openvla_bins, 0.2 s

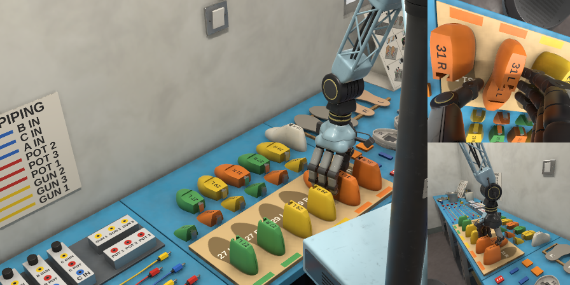R 339 94 1700, 2 87 49, -63 39 -67, 69, tips 0 -43 176, 30 50 178, 0 49 178, -30 49 178. Camera 1067, -9 -85 -53

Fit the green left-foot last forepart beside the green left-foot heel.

125 110 116 128 128 128 115 128 128 128 128 128 128 128 128 128 128 128 128
